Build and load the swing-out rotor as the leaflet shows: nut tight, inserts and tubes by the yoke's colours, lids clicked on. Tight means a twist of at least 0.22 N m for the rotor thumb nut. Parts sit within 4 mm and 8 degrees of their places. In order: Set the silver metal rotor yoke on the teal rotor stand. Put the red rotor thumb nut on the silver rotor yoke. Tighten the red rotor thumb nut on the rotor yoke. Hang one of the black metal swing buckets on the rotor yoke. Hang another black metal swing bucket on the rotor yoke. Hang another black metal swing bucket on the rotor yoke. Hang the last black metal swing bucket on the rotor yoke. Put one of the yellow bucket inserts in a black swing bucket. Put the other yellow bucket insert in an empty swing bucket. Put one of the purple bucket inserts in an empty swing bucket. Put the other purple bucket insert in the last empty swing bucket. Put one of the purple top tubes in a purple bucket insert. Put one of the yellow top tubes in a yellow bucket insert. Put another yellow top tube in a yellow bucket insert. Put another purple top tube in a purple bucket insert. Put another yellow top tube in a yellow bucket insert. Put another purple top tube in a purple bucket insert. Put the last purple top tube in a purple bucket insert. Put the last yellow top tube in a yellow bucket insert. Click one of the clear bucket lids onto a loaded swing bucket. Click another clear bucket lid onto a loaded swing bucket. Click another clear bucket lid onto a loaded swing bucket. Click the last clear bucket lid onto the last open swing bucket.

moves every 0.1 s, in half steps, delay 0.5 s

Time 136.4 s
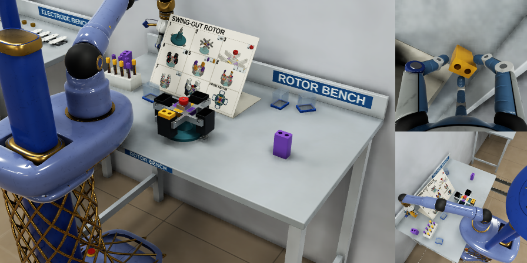C532 R466712753500600500562500579054t500465646i530518647m470517647e431630682

Rt500506500i495497500m505497500
Rt500506500i495497500m505497500
Rt500501500i499499500m502499500
Rt500505498i494496497m506497497
Rt500509496i489494495m511494495
Rt500512495i485492493m515492493
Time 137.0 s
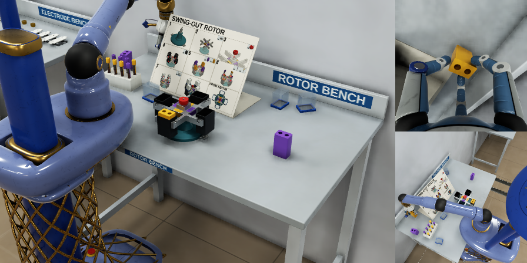C532 R466712753500600500562500579043t500470647i525515647m475514647e431630682

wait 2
R500486500
R498470498
R484448493502498500500
R464434486500494500500e464442486
R442428478500492500500
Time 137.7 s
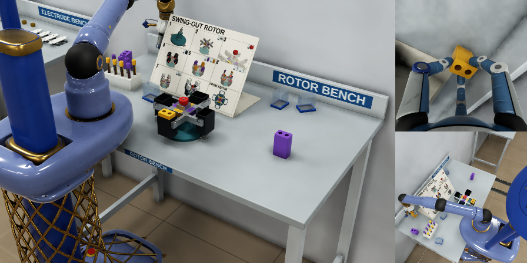C532 R466712753500600500562500579035t500475646i522513646m478512646e431630682

R428434473500490500500
R421442467498490500500
R421446460
R437452440498512500500
R461458419498532500500
